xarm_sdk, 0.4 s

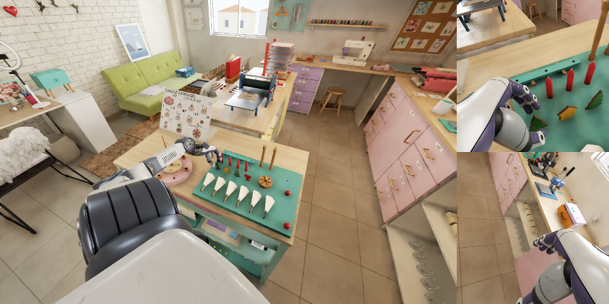R 514 -137 423, 0 0 -100, 96 -29 0, 96, tips 15 -12 123, 21 106 124, 4 106 125, -13 107 122, -28 104 102. L 452 592 71, 18 -40 -90, -91 -42 0, 31, tips 16 -23 124, 24 -68 126, 6 -70 125, -10 -41 66, -22 -39 59. Head 51 42. Camera 103 65 720, 47 58 -67, 77 -63 0
right.set_servo_cartesian([514.3, -136.8, 422.6, 179.8, -0.1, 72.9])
right.set_gripper_position(850)
right.move_thumb(15.0, -11.9, 123.1)
right.move_index(21.1, 105.6, 124.2)
right.move_middle(4.0, 106.2, 125.3)
right.move_ring(-12.5, 106.7, 121.6)
right.move_little(-28.1, 104.4, 102.2)
left.set_servo_cartesian([452.4, 592.4, 70.6, 180.0, -26.1, -65.2])
left.set_gripper_position(274)
left.move_thumb(15.6, -23.1, 124.2)
left.move_index(24.0, -68.4, 125.8)
left.move_middle(6.0, -69.8, 125.4)
left.move_ring(-9.6, -40.5, 66.1)
left.move_little(-21.6, -39.1, 59.3)
head.move(50.8, 42.0)

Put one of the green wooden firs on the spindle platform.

right.set_servo_cartesian([514.2, -136.7, 422.8, 179.8, -0.1, 72.9])
left.set_servo_cartesian([452.5, 592.4, 53.6, 180.1, -26.0, -65.2])
left.set_gripper_position(193)
left.move_thumb(14.9, -26.2, 124.2)
left.move_index(23.7, -67.6, 125.6)
left.move_middle(7.0, -67.7, 125.2)
left.move_ring(-10.6, -40.5, 66.1)
left.move_little(-20.6, -39.1, 59.3)
